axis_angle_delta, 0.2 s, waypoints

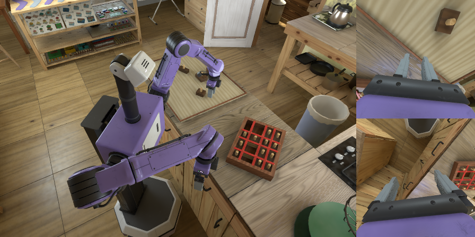R 392 -161 336, 0 0 -100, 0 100 0, 94. L 315 510 121, 0 -1 -100, 20 98 -1, 34. Base. Camera 424 -542 1067, -20 63 -75, 96 30 0

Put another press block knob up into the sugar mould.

right position: 0.0 0.0 0.0; rotation: -0.90 -0.43 0.02 0.1
left position: -4.6 5.1 -0.1; rotation: 0.87 0.41 -0.29 0.6
base: 0.0 0.0 0.0
